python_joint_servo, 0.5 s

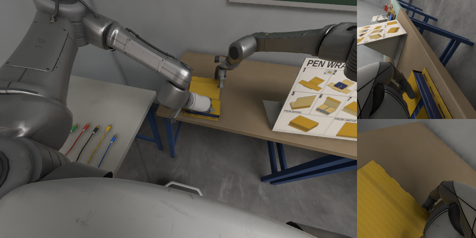R joints 94 38 -106 67 -77 46 -147, 719 -63 32, -26 1 -97, 94 24 -25, 28, tips 15 20 122, 17 81 123, 7 47 81, -11 44 72. L joints 92 48 -97 126 -149 43 -148, 522 6 36, 57 3 -82, -8 100 -2, 34, tips 14 -16 125, 16 -85 127, 7 -47 81, -11 -44 72. Torso joints 673. Base. Camera 126 16 510, 55 13 -83, 23 -97 0
right.servo_j([1.648, 0.663, -1.841, 1.161, -1.343, 0.801, -2.560])
right.gripper.move(0.028)
right.move_thumb(0.015, 0.020, 0.122)
right.move_index(0.017, 0.081, 0.123)
right.move_middle(0.007, 0.047, 0.081)
right.move_ring(-0.011, 0.044, 0.072)
left.servo_j([1.611, 0.834, -1.692, 2.191, -2.596, 0.743, -2.580])
left.gripper.move(0.034)
left.move_thumb(0.014, -0.016, 0.125)
left.move_index(0.016, -0.085, 0.127)
left.move_middle(0.007, -0.047, 0.081)
left.move_ring(-0.011, -0.044, 0.072)
torso.move(0.673)
base.move(0.000, 0.000, 0.000)

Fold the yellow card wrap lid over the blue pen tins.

right.servo_j([1.704, 0.886, -1.763, 1.435, -1.232, 0.794, -2.564])
right.gripper.move(0.035)
right.move_thumb(0.014, 0.015, 0.126)
right.move_index(0.016, 0.087, 0.128)
right.move_ring(-0.010, 0.044, 0.072)
left.servo_j([1.600, 0.836, -1.690, 2.191, -2.606, 0.741, -2.575])
left.gripper.move(0.037)
left.move_thumb(0.014, -0.014, 0.126)
left.move_index(0.016, -0.086, 0.127)
left.move_middle(0.007, -0.047, 0.080)
